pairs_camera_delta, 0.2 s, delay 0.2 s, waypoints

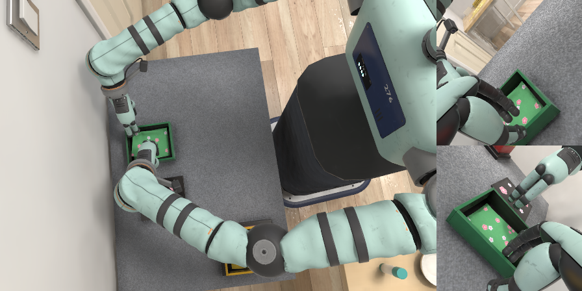R -229 -66 914, 1 21 98, 14 97 -21, 35, tips 12 15 105, 17 63 105, 4 64 105. L -164 33 872, 2 22 98, 14 97 -22, 14, tips 12 -26 105, 17 -52 105, 4 -53 105. Base. Camera 918, -2 -21 -98

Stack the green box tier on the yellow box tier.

R: position x=+0 y=+4 z=+6 rotation rx=-0.3 ry=+0.4 rz=+0.6 grip=+1 thumb thumb_x=+0 thumb_y=+0 thumb_z=+0 index index_x=+0 index_y=+0 index_z=+0 middle middle_x=+0 middle_y=+0 middle_z=+0 | L: position x=+0 y=+0 z=+0 grip=-1 thumb thumb_x=+0 thumb_y=+0 thumb_z=+0 index index_x=+1 index_y=+0 index_z=+0 middle middle_x=+0 middle_y=+1 middle_z=+0 | base forward=+0 left=+1 turn_left=+0.0
